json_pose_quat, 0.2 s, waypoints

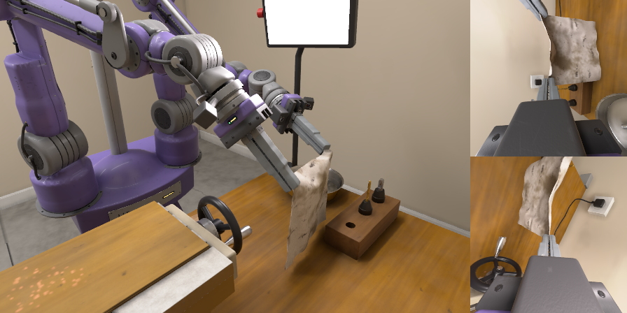R 506 35 185, 61 23 -76, 69 32 65, 2. L 464 190 180, 91 -27 -32, -35 -9 -93, 2. Camera 749 -278 420, -69 59 -43, 67 74 -6
{"right": {"position": [0.506, 0.035, 0.185], "rotation": [0.205, 0.511, 0.787, 0.277], "gripper": 0.002}, "left": {"position": [0.464, 0.190, 0.180], "rotation": [0.304, -0.547, 0.601, -0.498], "gripper": 0.002}}

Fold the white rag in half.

{"right": {"rotation": [0.205, 0.511, 0.788, 0.276], "gripper": 0.000}, "left": {"position": [0.463, 0.190, 0.179]}}
